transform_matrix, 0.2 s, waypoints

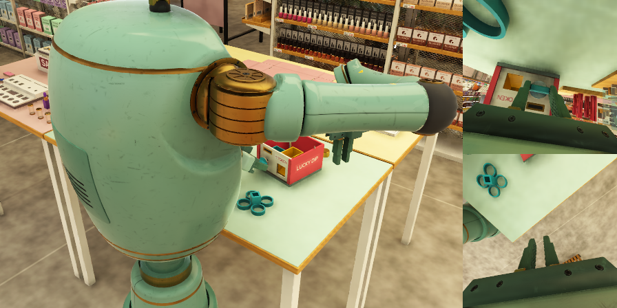R 442 -127 223, 0 0 -100, 98 -20 0, 16. L 436 179 51, 82 4 -57, -5 100 0, 37. Base. Camera -359 -756 831, 51 69 -52, 80 -59 0
right matrix: 0.201 0.980 0.003 0.442 0.980 -0.201 -0.001 -0.127 0.000 0.003 -1.000 0.223; gripper: 0.016
left matrix: -0.573 -0.048 0.818 0.436 -0.026 0.999 0.040 0.179 -0.819 0.002 -0.574 0.051; gripper: 0.037
base: 0.000 0.000 0.000

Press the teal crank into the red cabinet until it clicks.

right matrix: 0.202 0.979 0.001 0.442 0.979 -0.202 0.000 -0.127 0.000 0.001 -1.000 0.223
left matrix: -0.573 -0.048 0.818 0.435 -0.026 0.999 0.040 0.180 -0.819 0.002 -0.574 0.051; gripper: 0.000
base: 0.000 0.000 0.001
